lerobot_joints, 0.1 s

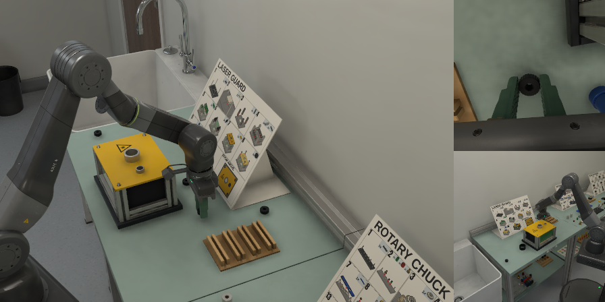R joints 6 45 83 0 52 -161, 572 -123 907, 0 0 -100, 43 90 0, 25. Torso joints 477. Base. Camera -224 -1004 1923, 59 58 -57, 69 -72 -1
{"j1.pos": 6.3, "j2.pos": 45.3, "j3.pos": 83.3, "j4.pos": -0.1, "j5.pos": 51.6, "j6.pos": -160.9, "grip.pos": 23, "t1.pos": 476.7, "forward.pos": 0.0, "left.pos": 0.0, "turn_left.pos": 0.0}

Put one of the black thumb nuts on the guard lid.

{"j1.pos": 6.2, "j2.pos": 42.0, "j3.pos": 82.1, "j4.pos": -0.1, "j5.pos": 56.0, "j6.pos": -160.9, "grip.pos": 0, "t1.pos": 476.8, "forward.pos": 0.0, "left.pos": 0.0, "turn_left.pos": 0.0}
